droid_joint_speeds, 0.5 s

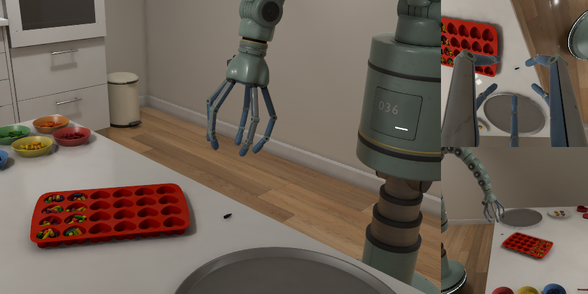R joints 15 17 3 21 0 10 -123, 576 -153 160, 23 -1 -97, -20 98 -5, 92, tips 0 -60 192, 47 -15 192, 29 39 192, -29 39 192, -47 -15 192. Torso joints 205. Camera 1317 525 571, -66 -64 -38, -70 71 2

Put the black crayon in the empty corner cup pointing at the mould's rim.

[-0.21, 0.11, 0.25, 0.04, -0.14, -0.23, -0.36, 0.73, 0.000, 0.038, 0.000, -0.038, 0.012, 0.000, -0.024, -0.031, 0.000, 0.024, -0.031, 0.000, 0.038, 0.012, 0.000, 0.000]
